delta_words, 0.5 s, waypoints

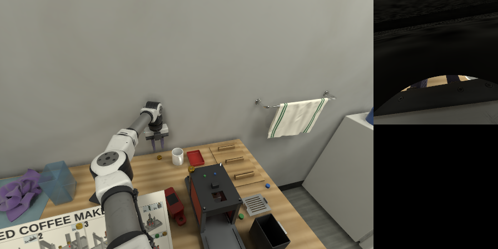R -149 588 650, 0 100 -1, 95 0 32, 32. Base. Camera 679, 0 57 82, 100 0 0

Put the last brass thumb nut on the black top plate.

R left 1 down 20 away 2 tipaway 1 ccw 1 tipleft 1
